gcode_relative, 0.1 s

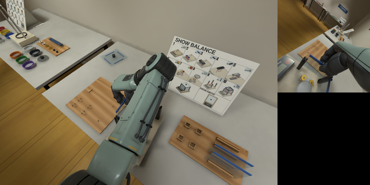R 480 373 179, -4 4 -100, -44 89 6, 0, tips 20 46 148, 31 64 150, 9 62 149, -14 52 68. Base. Camera 347 68 661, 34 50 -79, 80 -60 -3

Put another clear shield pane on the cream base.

G91 G1 X0.0 Y0.1 Z-2.8 A0.0 B0.0 C0.0 S0.2
